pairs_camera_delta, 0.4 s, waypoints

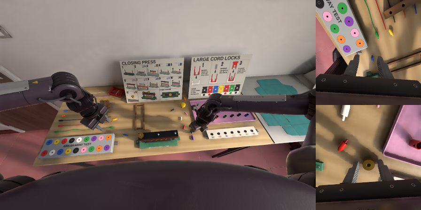R 240 160 704, 0 55 83, 89 -39 25, 44. L -281 102 573, 0 55 83, 40 -76 51, 42. Base. Head -2 56. Camera 691, 0 -55 -83

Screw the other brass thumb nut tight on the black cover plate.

R: position x=+0 y=+0 z=+0 grip=-40 | L: position x=+0 y=+0 z=+0 rotation rx=+0.1 ry=-0.5 rz=+0.2 | base forward=+0 left=+1 turn_left=+0.0 | head pan=-0.1 tilt=+0.0
